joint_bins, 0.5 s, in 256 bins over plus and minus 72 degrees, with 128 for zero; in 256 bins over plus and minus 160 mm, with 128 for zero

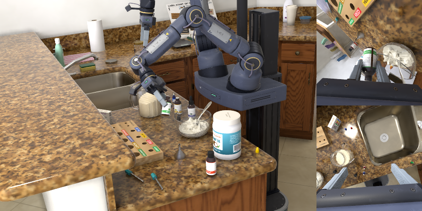R joints -61 28 -43 79 -6 78 36, 472 -72 310, 17 -4 -98, -26 -97 0, 110. L joints -26 59 -37 71 -44 79 -20, 552 333 138, -16 81 -56, -70 -50 -52, 32. Torso joints 584. Base. Camera 1144 1723 732, -35 -86 -37, -92 40 -7

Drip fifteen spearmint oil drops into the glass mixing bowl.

128 128 128 128 128 128 128 255 148 143 147 94 143 149 80 0 128 128 128 128
